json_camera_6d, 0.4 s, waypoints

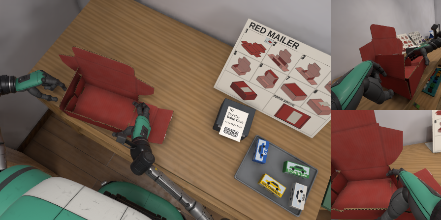R -147 34 956, -65 -19 73, 55 -78 29, 96, tips 15 -21 117, 27 113 119, 4 127 113, -12 116 116, -28 111 98. L -386 -58 936, 61 41 68, -73 63 27, 24, tips 15 -21 125, 15 -77 124, 6 -43 74, -10 -40 66, -22 -39 59. Base. Camera 960, 2 -34 -94
{"right": {"position": [-0.147, 0.034, 0.956], "rotation": [-0.516, -0.595, -0.616, 0.554, -0.780, 0.291], "gripper": 0.096, "thumb": [0.015, -0.021, 0.117], "index": [0.027, 0.113, 0.119], "middle": [0.004, 0.127, 0.113], "ring": [-0.012, 0.116, 0.116], "little": [-0.028, 0.111, 0.098]}, "left": {"position": [-0.386, -0.058, 0.936], "rotation": [0.318, 0.658, -0.683, -0.727, 0.631, 0.270], "gripper": 0.024, "thumb": [0.015, -0.021, 0.125], "index": [0.015, -0.077, 0.124], "middle": [0.006, -0.043, 0.074], "ring": [-0.010, -0.040, 0.066], "little": [-0.022, -0.039, 0.059]}, "base": [0.000, 0.000, 0.000]}

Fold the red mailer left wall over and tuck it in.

{"right": {"position": [-0.149, 0.038, 0.965], "rotation": [-0.503, -0.613, -0.609, 0.554, -0.770, 0.317], "gripper": 0.096, "thumb": [0.016, -0.021, 0.117], "index": [0.022, 0.115, 0.118], "middle": [0.004, 0.118, 0.118], "ring": [-0.012, 0.116, 0.116], "little": [-0.028, 0.111, 0.098]}, "left": {"position": [-0.350, -0.052, 0.927], "rotation": [0.070, 0.819, -0.569, -0.760, 0.413, 0.502], "gripper": 0.032, "thumb": [0.015, -0.016, 0.125], "index": [0.015, -0.085, 0.125], "middle": [0.006, -0.043, 0.074], "ring": [-0.010, -0.041, 0.066], "little": [-0.021, -0.039, 0.059]}, "base": [0.000, 0.000, 0.000]}
